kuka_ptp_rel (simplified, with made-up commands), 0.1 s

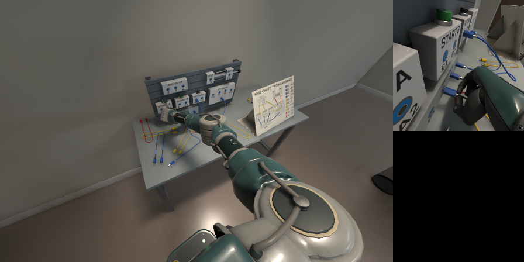R joints 66 22 -84 38 27 -75 139, 730 -338 826, 43 -14 -89, -14 -99 9, 0, tips 15 37 106, 19 52 108, 7 44 69, -10 41 61, -21 40 55. Torso joints 730. Base. Head -33 48. Camera 117 -47 1450, 56 -36 -74, -55 -84 0

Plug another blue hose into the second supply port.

PTP_REL {A1 0.16, A2 -0.93, A3 0.13, A4 -1.88, A5 0.08, A6 0.77, A7 -0.61}
